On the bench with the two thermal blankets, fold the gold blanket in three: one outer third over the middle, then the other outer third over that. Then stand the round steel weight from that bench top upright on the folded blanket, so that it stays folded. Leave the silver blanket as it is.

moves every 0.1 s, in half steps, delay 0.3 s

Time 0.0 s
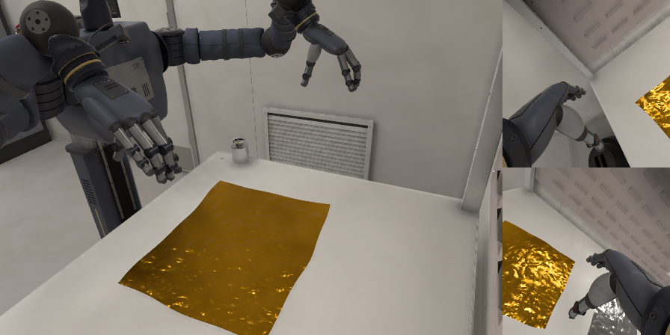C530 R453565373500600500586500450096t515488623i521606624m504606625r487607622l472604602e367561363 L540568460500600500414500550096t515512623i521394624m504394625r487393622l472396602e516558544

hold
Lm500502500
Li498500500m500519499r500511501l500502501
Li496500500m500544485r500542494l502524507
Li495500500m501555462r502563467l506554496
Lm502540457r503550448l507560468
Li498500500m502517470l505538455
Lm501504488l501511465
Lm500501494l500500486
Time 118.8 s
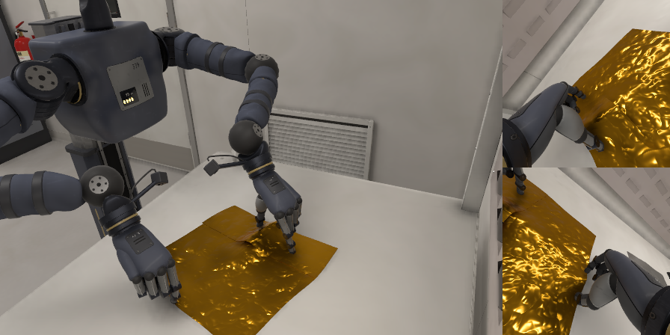C530 R449631367501600500570499429024t515519624i516571625m506544571r490540564l479539558e352573368 L503630400501600499441501581068t515513623i516404626m506456574r490460566l479461560e502569499

Rt499497501i498507501m500500504r500500502l500499503
Rt499495501i498509501r500499503l500499503 Li500502500
R502500499t499494501i499509501l500500502 L502502499500500500500i500501500
Rt499494501i500503500r500500502l500500501 Li501500500
R500502500i501499500l500500501 L500502500
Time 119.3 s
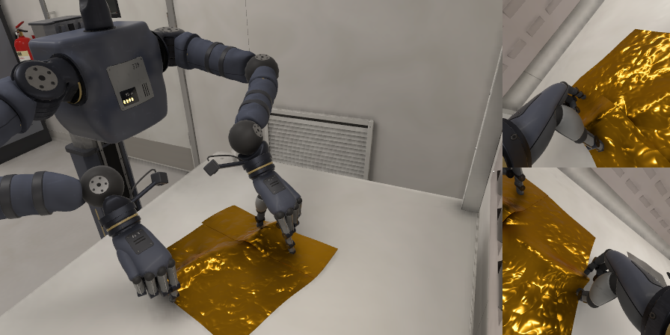C530 R449631367501600499570499429019t515523624i515571625m506543571r490540563l479539557e352573368 L503630400501600499441502581067t515513623i515404626m506456574r490460566l479461560e502569499

Rt500497500 Li500499499
Rt500498500i500498500r500501501l500500501 Li500499499
hold
Li500499500
Rt501500500 Li500500501
Li500501501
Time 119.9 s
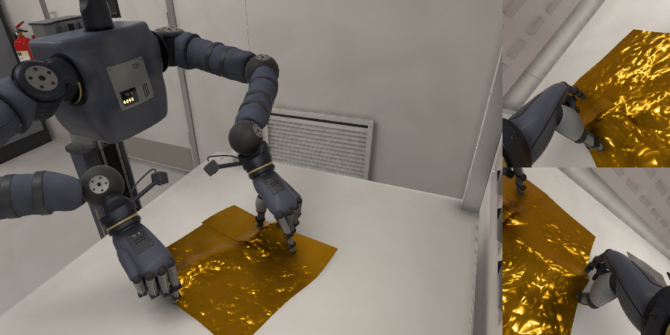C530 R449630367501600499570499429027t515517624i515575626m506544574r491540566l479539559e352573368 L503630400501600498441502581068t515513623i516403625m506456574r490460566l479461560e502569499

hold
Li500502500
Rt500501500 Li500501500
hold
hold
hold
Rt501502500
hold
hold
Li501501500
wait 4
Li500502501
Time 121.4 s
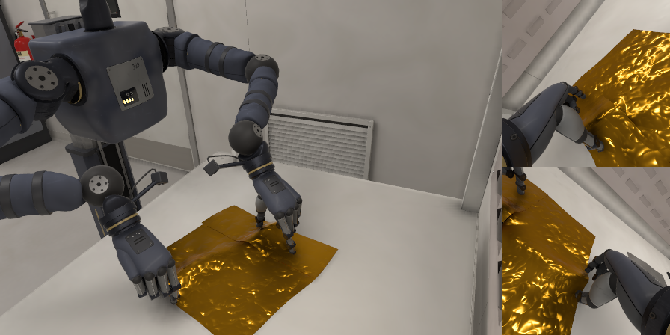C530 R449630367501600499570499429025t515519624i515575626m506544574r491540566l479539560e352572368 L503630400501600498441502581068t515513623i516403626m506456574r490460566l479461560e502569499

hold
Li500503501
Li500502500
Rt500502500
Li500501500
hold
Rt500501500
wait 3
Rt501500500
Rt500499500
R502504499t500501500i500498500
Rt500505499i500495499
Rt500507499i500494499m500500497r500500497l501501498
Ri501495499l501500497 Li499501500
R500504500m500500497
R500504500t500501500i500499500m500500497r499500497l500500498
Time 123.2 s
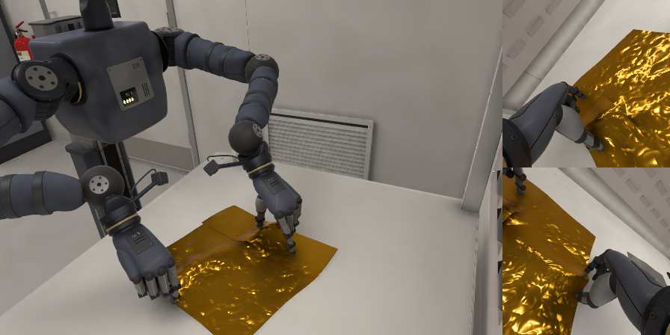C530 R449631367501600499570499429021t515521624i515572625m506544574r491540566l479539559e352573368 L503630400501600498441502581068t515513623i516404626m506456574r490460566l479461560e502569499

Ri499501500
R502506499t500499501m500500499r500501499l500501499
Rt500500501i500500501m500500501r500501501l500501500 Li500501500
Rt501503500i501497500r500501500
R499506498t501504499i501495499m500500499r500500499l500500499
Rt501505499i500495499m500500498r500500498 Li501501500
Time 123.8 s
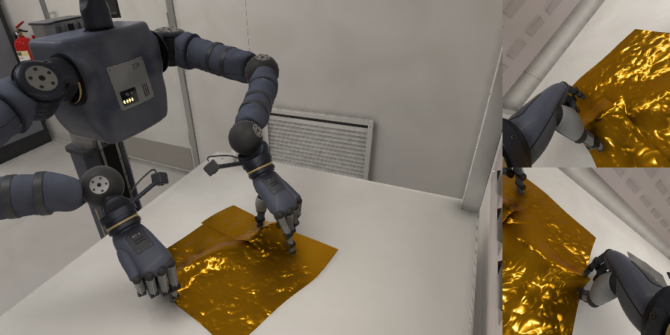C530 R449631367501600499570499429017t515525624i515570625m507544569r490541562l479540556e352573368 L503630400501600498441502581068t515513623i515404626m506456574r490460566l479461560e502569499

Rl500500498 Li501502501
R502504499m500500498r500501498
hold
hold
Rt500499501i500501501m500500501r500500501l501500501
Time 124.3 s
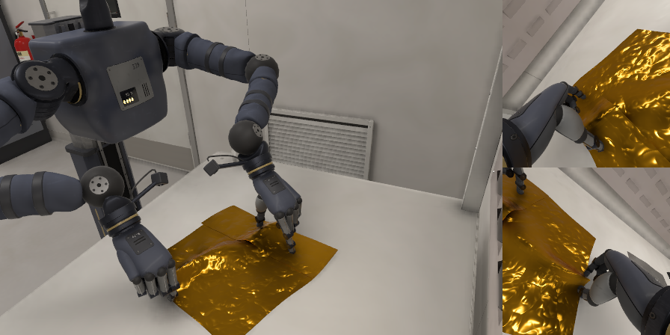C530 R449631367501600499570499429010t515529623i516565624m507544567r490542559l478540554e352573368 L503630400501600498441502581067t515513623i516405626m506456574r490460566l479461560e502569499

Rm500500502r500499502 Li500501500
Rt500498501m500500503r500499502l500500502 Li500500499
Rt500499501m500500503r500499502l500500502 Li500499500
Rm500500503r500500502
Rr500500502l500499502
hold
Rm500500501r500500502
Li500499499
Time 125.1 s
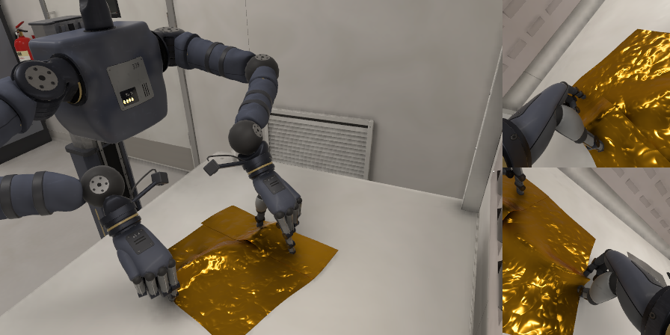C530 R449631367501600499570499429010t515530624i516565625m507543571r490541562l479540556e352573368 L503630400501600498441502581068t515513623i516404626m506456574r490460566l479461560e502569499

Rm500500501l501500501
Li500498499
Rm499500501
hold
Li500501500
Li500502501
hold
Li500503501
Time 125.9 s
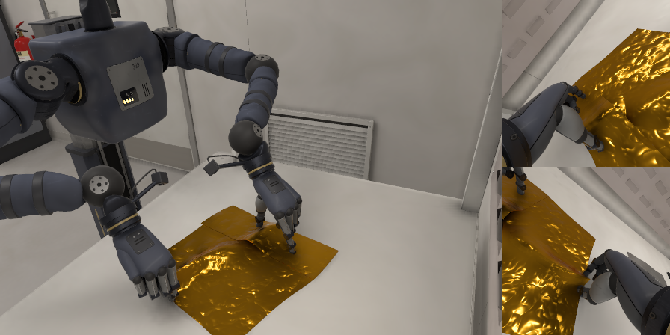C530 R449631367501600499570499429010t515530624i516565625m506543573r490541565l479539558e352573368 L503630400501600499441502581068t515513623i516403625m506456574r490460566l479461560e502569499

hold
hold
hold
Li500501500
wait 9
Li500502500
hold
hold
Li500502501
hold
Li500503501
hold
R500500500 Li500502500
R500498500 Li499501500
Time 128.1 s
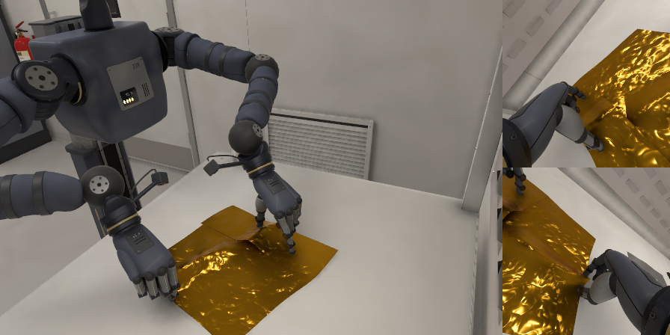C530 R449630367501600499570499429010t515530624i516565625m506543573r490541565l479539558e352573368 L503630400501600498441502581067t515513623i516405626m506456574r490460566l479461560e502569499

R500492500i499500500m500500501
R500484500t499497500i499502500r500499501l500500501 Li499500500
R500472500t500492500i500507500m500500501 Li501500500
R500458500t500492500i500507500m500500501
R500454500503508500500t500493500i500506500 Li500499500
R499464498507520502500t500496500i500504500 Li500499500
R498478497510528503500t500496500i500504500
